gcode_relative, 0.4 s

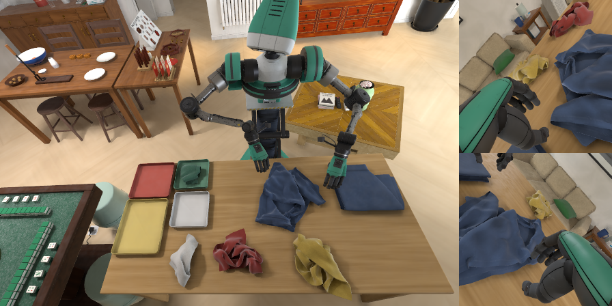R 456 -75 148, 10 4 -99, 90 42 11, 40, tips 15 19 125, 21 74 126, 4 74 126, -12 75 121, -28 77 109. L 561 226 143, 10 -4 -99, -90 42 -11, 40, tips 15 -20 124, 21 -74 125, 4 -75 125, -13 -75 122, -28 -77 109. Base. Camera 1111 -151 1108, -61 -8 -79, -1 100 -9

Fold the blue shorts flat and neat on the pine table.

T1 G91 G1 X0.2 Y0.0 Z-0.1 A0.0 B0.0 C0.0 S40.5
T2 G91 G1 X0.2 Y0.0 Z-0.1 A0.0 B0.0 C0.0 S39.7
M100 (base) -19.5 1.9 0.0
